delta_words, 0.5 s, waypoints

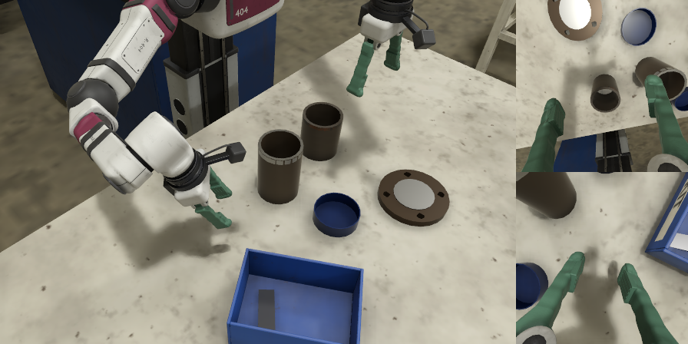R -57 641 523, 38 91 17, 2 18 -98, 44. L 215 483 699, 0 100 0, -70 0 -71, 100. Camera 749, 1 73 69, 100 -1 0

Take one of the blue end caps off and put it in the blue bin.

R left 49 down 4 away 79 tipnear 4 ccw 33 tipright 9 L right 0 tipaway 0
